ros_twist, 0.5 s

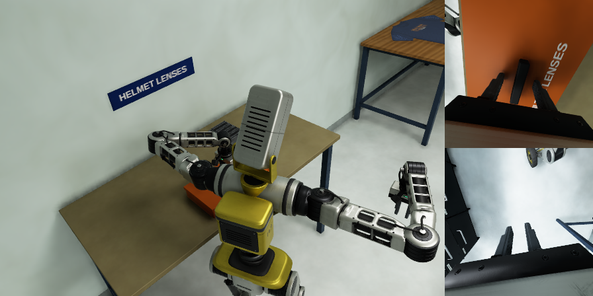R 274 -480 162, 0 0 -100, 22 98 0, 25. L 332 275 87, 1 0 -100, 38 92 0, 60. Base. Camera -765 -372 1215, 68 41 -61, 44 -89 -11

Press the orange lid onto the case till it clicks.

right_twist: {linear: {x: 0.000, y: 0.000, z: 0.000}, angular: {x: 0.00, y: 0.00, z: 0.00}}
right_gripper: {position: 0.025}
left_twist: {linear: {x: -0.005, y: 0.004, z: 0.052}, angular: {x: 0.01, y: 0.02, z: 0.02}}
left_gripper: {position: 0.060}
cmd_vel: {linear: {x: 0.000, y: 0.000}, angular: {z: 0.000}}
